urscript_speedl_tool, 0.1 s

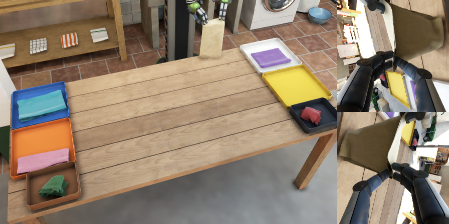R 223 1105 1770, 60 60 -53, 45 -80 -40, 0, tips 0 -11 145, 12 5 147, -12 4 147. L 341 1100 1809, -19 60 -78, 14 80 59, 0, tips 0 9 145, 12 -6 147, -12 -4 147. Base. Camera 1393, 0 74 67, 100 0 0

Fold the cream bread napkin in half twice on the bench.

speedl(in_tool([-0.041, -0.010, 0.117, 0.08, 0.03, 0.04]), a=5) # right
rq_move(254) # right
set_thumb([0.000, 0.000, 0.000]) # right
set_index([0.000, 0.000, 0.000]) # right
set_middle([0.000, 0.000, 0.000]) # right
speedl(in_tool([-0.052, 0.005, 0.110, -0.14, 0.01, 0.00]), a=5) # left
rq_move(255) # left
set_thumb([0.000, 0.000, 0.000]) # left
set_index([0.000, 0.000, 0.000]) # left
set_middle([0.000, 0.000, 0.000]) # left
set_base([0.000, 0.000, 0.00])
